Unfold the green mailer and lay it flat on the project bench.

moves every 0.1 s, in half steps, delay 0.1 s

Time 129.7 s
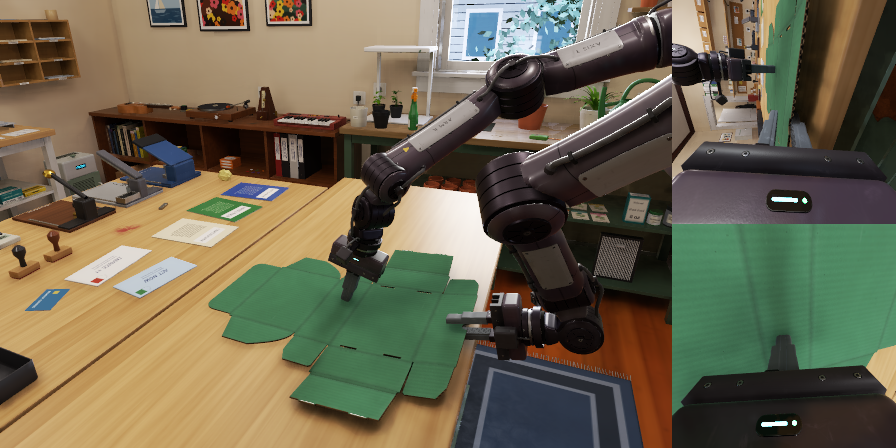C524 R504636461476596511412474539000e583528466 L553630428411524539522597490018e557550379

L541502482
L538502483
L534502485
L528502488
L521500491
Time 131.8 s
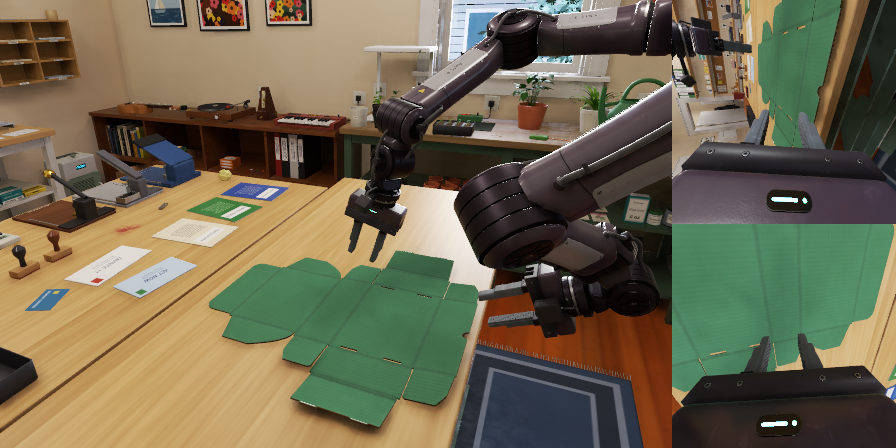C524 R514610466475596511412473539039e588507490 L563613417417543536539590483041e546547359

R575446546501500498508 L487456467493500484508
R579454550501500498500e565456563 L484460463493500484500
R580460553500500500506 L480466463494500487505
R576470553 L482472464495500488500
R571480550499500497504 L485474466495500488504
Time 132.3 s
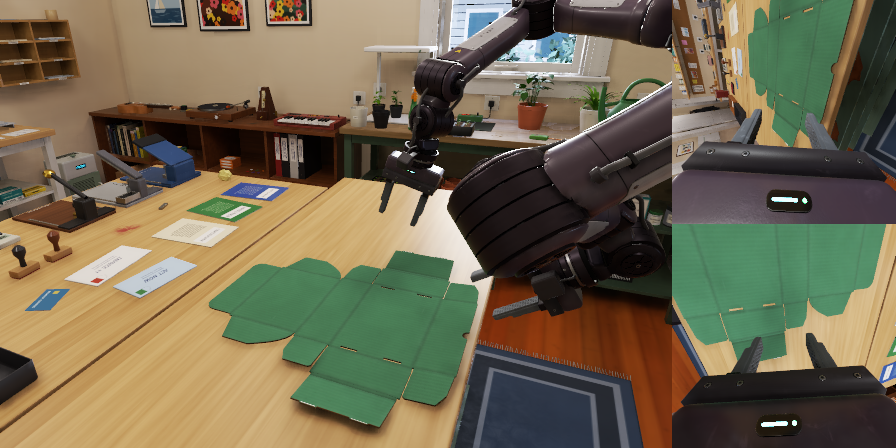C524 R534595479475596511412473539062e606496510 L559601408425558533553582476062e540537339

R563486543 L486480469494500490500
R558492536500500500504 L485486470495498493503
R554498531e554490522 L487490474497498494500
R545498526 L490492478499500495500
R527500513 L494496487499500497500
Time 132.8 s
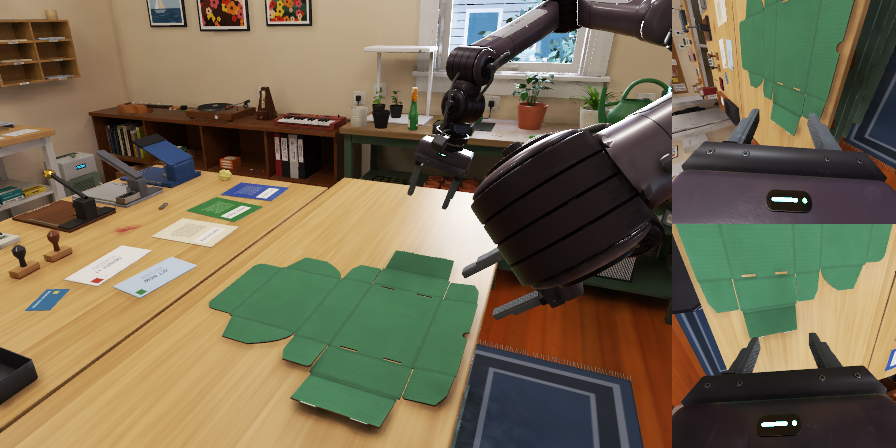C524 R551591491476596511412473539070e625494520 L554595400431566530560575473069e541530322

hold
hold
L499504497500500500500
R501500498
hold
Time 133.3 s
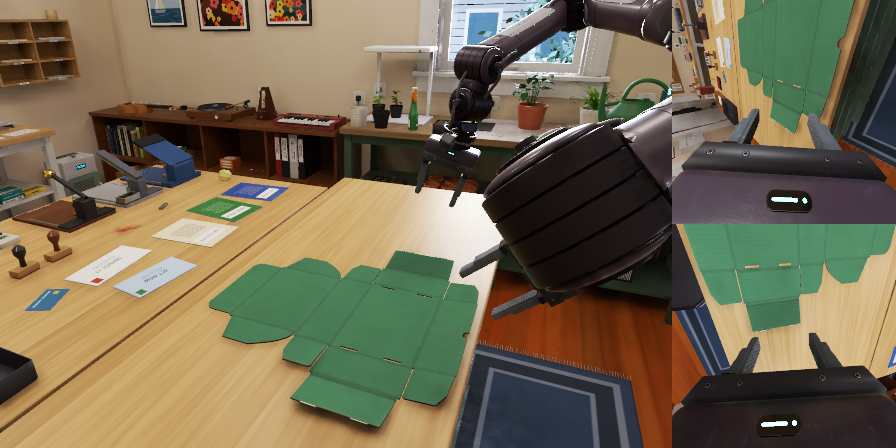C524 R554591493476596510412474539070e628493521 L553594398432567529561574473069e542529320

L504502498
hold
hold
hold
hold
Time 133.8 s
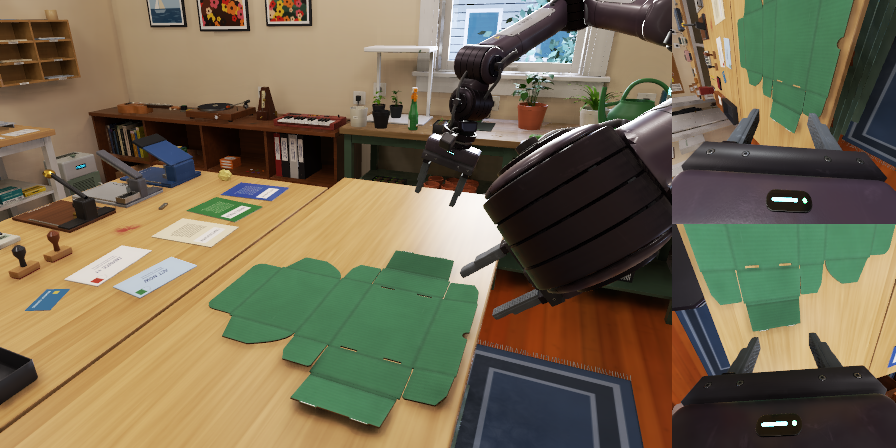C524 R555591493476596511412474539070e629493521 L554594398432567530561574473069e542529319

hold
hold
hold
hold
hold
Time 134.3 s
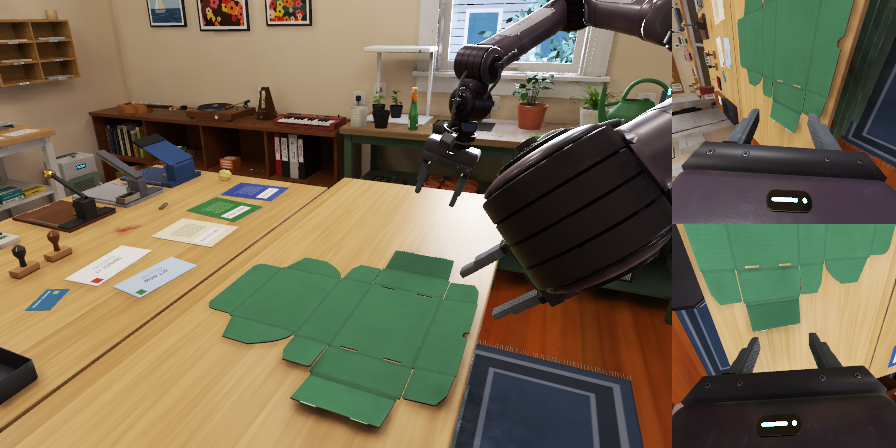C524 R555591493476596511412474539070e629493521 L554594398432567530561574473069e542529319

done
